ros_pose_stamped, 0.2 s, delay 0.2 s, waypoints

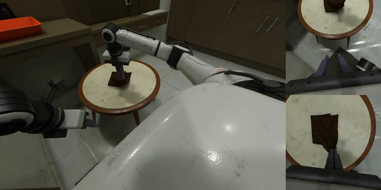R 558 -332 581, 7 -8 -99, -84 -54 -1, 2. L 411 -35 599, 24 -26 -93, -72 -69 0, 38. Camera 123 -57 979, 45 -48 -75, -73 -68 0
right_pose: {position: {x: 0.5579, y: -0.3319, z: 0.5812}, orientation: {x: 0.875, y: -0.481, z: 0.051, w: 0.020}}
right_gripper: {position: 0.0024}
left_pose: {position: {x: 0.4106, y: -0.0346, z: 0.5993}, orientation: {x: 0.905, y: -0.385, z: 0.166, w: 0.072}}
left_gripper: {position: 0.0382}

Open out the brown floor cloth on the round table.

right_pose: {position: {x: 0.5167, y: -0.2593, z: 0.5513}, orientation: {x: 0.854, y: -0.520, z: 0.013, w: 0.007}}
right_gripper: {position: 0.0004}
left_pose: {position: {x: 0.4106, y: -0.0347, z: 0.5993}, orientation: {x: 0.905, y: -0.385, z: 0.166, w: 0.071}}
